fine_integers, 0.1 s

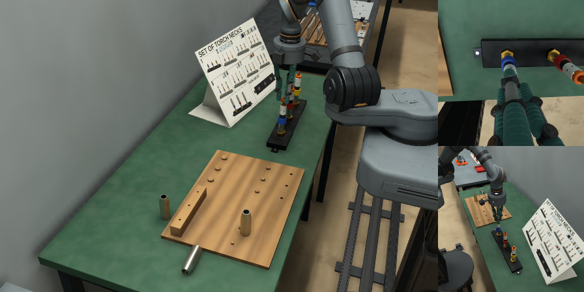R 429 -278 173, 0 0 -100, 68 -73 0, 20. Base. Camera 167 1010 892, 29 -76 -58, -93 -36 0
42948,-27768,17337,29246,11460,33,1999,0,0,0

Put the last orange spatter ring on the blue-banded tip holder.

42948,-27768,16137,29242,11454,36,26,0,18,-1
